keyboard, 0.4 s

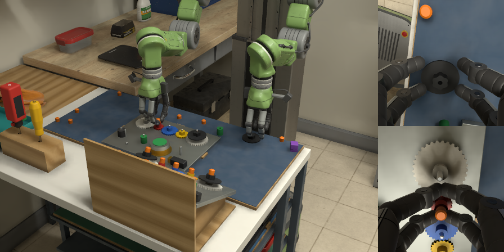R -114 742 1323, 0 100 0, 53 0 85, 0, tips 19 -4 145, 18 6 145, -18 10 145, -18 -11 145. L 205 745 1257, 0 100 0, -36 0 -93, 36, tips 18 26 146, 18 -26 146, -18 -26 146, -18 26 146. Base. Camera 793, 0 50 86, 100 1 0

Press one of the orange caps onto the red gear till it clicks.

L> x1
